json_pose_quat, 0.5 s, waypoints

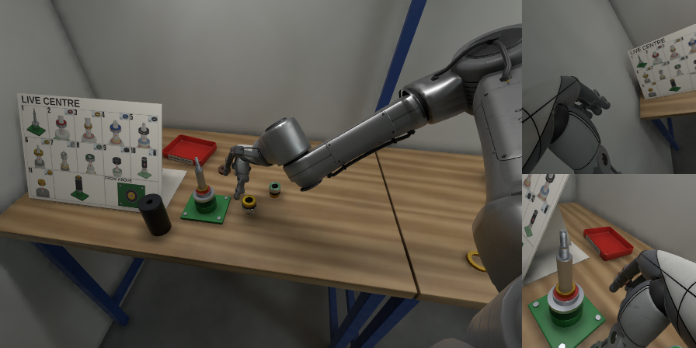R 614 -121 98, 0 39 -92, 100 0 0, 51, tips 11 6 134, 16 99 136, 7 47 80, -11 43 71. L 460 523 501, 0 0 -100, -100 0 0, 104, tips 9 10 133, 25 -112 135, 7 -113 135, -11 -113 131. Base. Head -20 41. Camera 133 -27 558, 70 -26 -66, -34 -94 0
{"right": {"position": [0.614, -0.121, 0.098], "rotation": [0.140, -0.693, -0.692, -0.143], "gripper": 0.051, "thumb": [0.011, 0.006, 0.134], "index": [0.016, 0.099, 0.136], "middle": [0.007, 0.047, 0.080], "ring": [-0.011, 0.043, 0.071]}, "left": {"position": [0.460, 0.523, 0.501], "rotation": [0.001, 0.707, -0.707, 0.000], "gripper": 0.104, "thumb": [0.009, 0.010, 0.133], "index": [0.025, -0.112, 0.135], "middle": [0.007, -0.113, 0.135], "ring": [-0.011, -0.113, 0.131]}, "base": [0.000, 0.000, 0.000], "head": [-0.351, 0.724]}

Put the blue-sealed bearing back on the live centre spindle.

{"right": {"position": [0.585, -0.158, 0.090], "rotation": [0.141, -0.693, -0.692, -0.142], "gripper": 0.036, "thumb": [0.013, 0.015, 0.134], "index": [0.016, 0.087, 0.136]}}
